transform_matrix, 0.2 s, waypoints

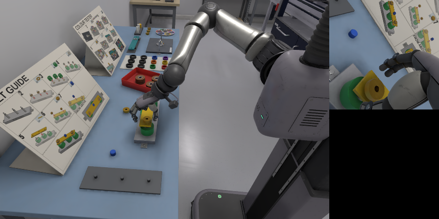R 477 -76 891, 0 0 -100, 99 10 0, 56, tips 13 5 104, 20 73 105, 5 73 105, -8 33 56. Base. Camera 374 466 1396, 5 -77 -64, -100 -9 3
matrix: -0.100 0.995 -0.002 0.477 0.995 0.100 -0.001 -0.076 -0.001 -0.002 -1.000 0.891; gripper: 0.056; thumb: 0.013 0.005 0.104; index: 0.020 0.073 0.105; middle: 0.005 0.073 0.105; ring: -0.008 0.033 0.056
base: 0.000 0.000 0.000

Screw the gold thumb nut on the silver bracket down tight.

matrix: -0.099 0.995 0.003 0.469 0.995 0.099 -0.003 -0.078 -0.003 0.003 -1.000 0.891; gripper: 0.045; thumb: 0.013 0.013 0.104; index: 0.020 0.065 0.105; middle: 0.005 0.066 0.105
base: 0.000 0.000 -0.001
